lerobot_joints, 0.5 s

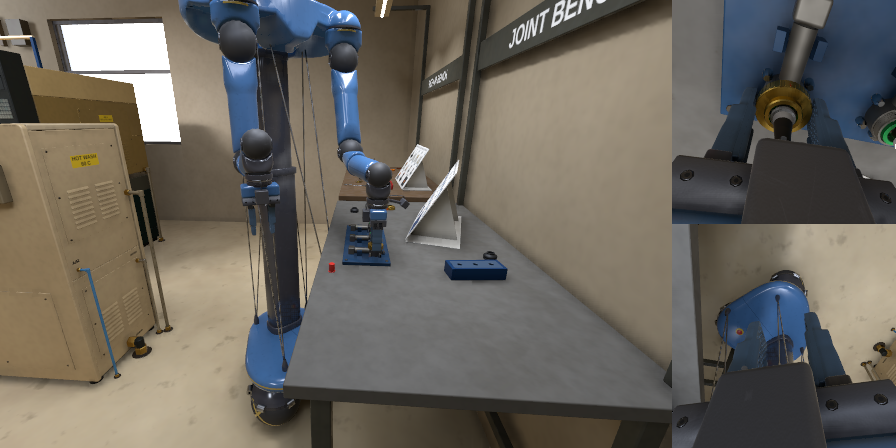R joints 20 -7 118 0 -111 0, 364 -318 147, 0 0 -100, -34 -94 0, 38. L joints -26 13 77 0 -90 -105, 470 21 49, 0 0 -100, -75 66 0, 49. Torso joints 842. Base. Camera 1101 -675 424, -73 61 -31, 64 77 0
{"right_j1.pos": 19.7, "right_j2.pos": -7.0, "right_j3.pos": 118.1, "right_j4.pos": -0.1, "right_j5.pos": -111.1, "right_j6.pos": 0.4, "right_grip.pos": 40, "left_j1.pos": -26.5, "left_j2.pos": 13.0, "left_j3.pos": 76.9, "left_j4.pos": 0.0, "left_j5.pos": -89.8, "left_j6.pos": -104.8, "left_grip.pos": 52, "t1.pos": 841.8, "forward.pos": 0.0, "left.pos": 0.0, "turn_left.pos": 0.0}

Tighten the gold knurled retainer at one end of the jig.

{"right_j1.pos": 19.7, "right_j2.pos": -7.0, "right_j3.pos": 118.1, "right_j4.pos": -0.1, "right_j5.pos": -111.1, "right_j6.pos": 0.4, "right_grip.pos": 40, "left_j1.pos": -26.5, "left_j2.pos": 12.8, "left_j3.pos": 77.0, "left_j4.pos": 0.0, "left_j5.pos": -89.8, "left_j6.pos": -105.2, "left_grip.pos": 63, "t1.pos": 841.8, "forward.pos": 0.1, "left.pos": -0.1, "turn_left.pos": 0.0}
